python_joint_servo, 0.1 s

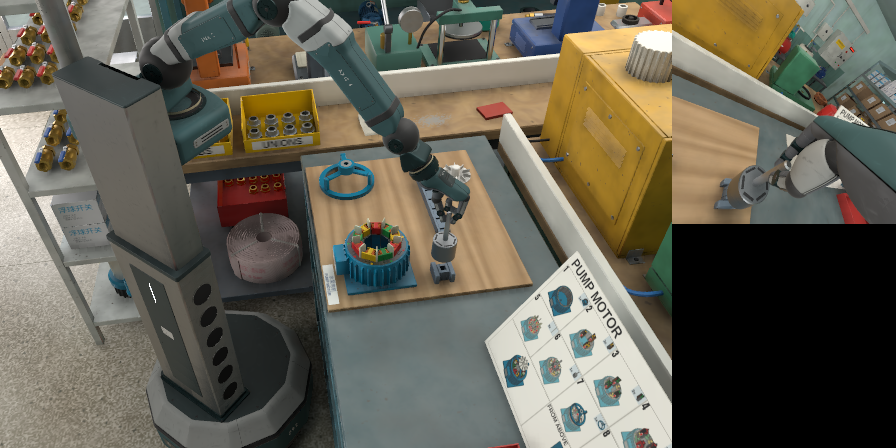R joints 75 53 89 1 0, 247 -631 205, 0 -1 -100, 26 -96 1, 0, tips 15 36 124, 16 56 126, 7 45 62. Torso joints 859. Base. Camera -682 -1039 1113, 58 45 -68, 59 -81 -4
arm.servo_j([1.306, 0.922, 1.552, 0.013, -0.004])
arm.gripper.move(0.000)
arm.move_thumb(0.015, 0.036, 0.124)
arm.move_index(0.016, 0.056, 0.126)
arm.move_middle(0.007, 0.045, 0.062)
torso.move(0.859)
base.move(0.000, 0.000, 0.000)

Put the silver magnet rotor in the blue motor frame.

arm.servo_j([1.307, 0.843, 1.597, 0.047, -0.005])
arm.move_thumb(0.018, 0.059, 0.114)
arm.move_index(0.021, 0.032, 0.115)
